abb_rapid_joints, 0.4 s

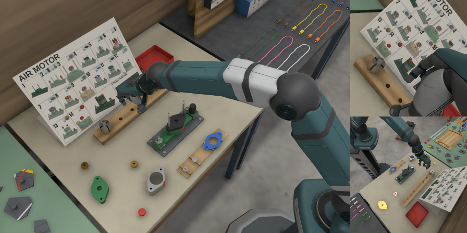R joints 34 39 78 25 -1, 641 -375 162, 1 -2 -100, 84 -54 2, 30, tips 16 15 124, 16 78 125, 6 44 73. Torso joints 630. Base. Camera 514 238 964, -2 -58 -82, -100 3 0
MoveAbsJ [34.0,38.6,78.3,25.1,-1.4], vmax, fine, tool0;
g_MoveTo 30.3;
Set_thumb [15.5,15.4,124.2];
Set_index [15.8,77.8,125.2];
Set_middle [6.1,43.5,72.7];
Set_torso [629.7];
Set_base [0.0,0.0,0.0];

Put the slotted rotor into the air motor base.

MoveAbsJ [30.1,55.1,53.6,33.0,-0.2], vmax, fine, tool0;
g_MoveTo 35.8;
Set_thumb [14.6,12.2,124.1];
Set_index [15.1,81.6,125.4];
Set_middle [6.1,43.5,74.0];
